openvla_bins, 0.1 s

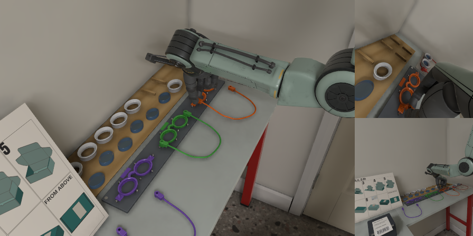R 59 -64 1029, 2 74 67, 45 -61 65, 0, tips 20 42 148, 22 70 149, 8 54 77, -13 51 68. Base. Camera 1428, 0 -75 -66

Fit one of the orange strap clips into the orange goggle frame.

126 128 129 128 128 128 0 128 128 128 128 128 128 128 128 128 128 128 128 128 128 128
